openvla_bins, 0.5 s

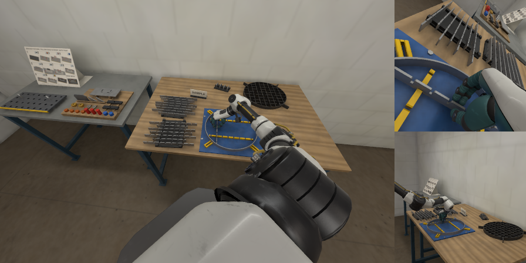R 131 -36 874, -6 61 79, -99 -15 4, 11, tips 16 34 124, 24 60 125, 7 60 125, -10 41 62, -22 39 56. Base. Head -38 52. Camera 698, 0 -61 -79

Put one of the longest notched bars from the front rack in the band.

128 120 118 128 128 128 30 128 128 128 128 128 128 127 129 128 128 127 130 127 128 131 128 128 128 128 128
